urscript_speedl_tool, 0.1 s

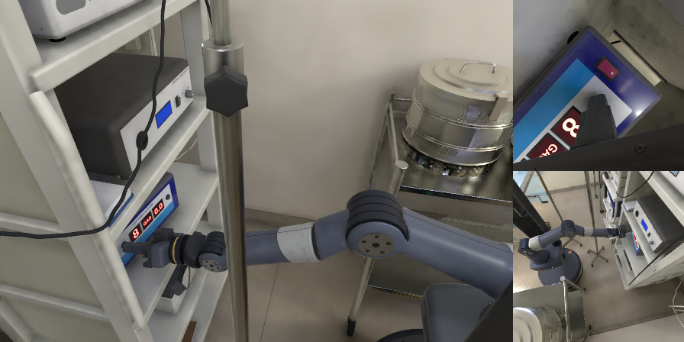R -304 644 524, -96 18 21, -27 -51 -82, 0. Camera 726, 0 62 78, 100 1 0

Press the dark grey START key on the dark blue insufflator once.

speedl(in_tool([0.013, -0.004, -0.069, 0.00, 0.00, 0.00]), a=5)
rq_move(162)
